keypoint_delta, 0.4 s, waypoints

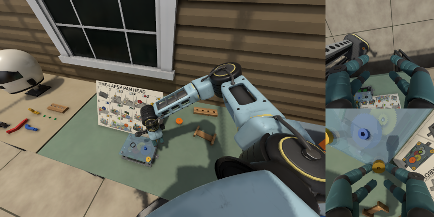R -27 589 301, 12 99 4, -31 0 95, 21, tips 18 -21 130, 19 17 131, -19 15 130, -19 -13 130. L -500 304 -155, 0 100 0, -91 0 42, 40, tips 19 28 131, 19 -28 131, -19 -28 131, -19 27 131. Base. Head -30 48. Camera 675, 0 74 67, 100 0 0

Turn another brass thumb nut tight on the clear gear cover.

R499499497467501493523500450t500512496i500482492m500484493r500515493 L500500500497500502505500498t500500500i500500500m500500500r500501500 B500500500
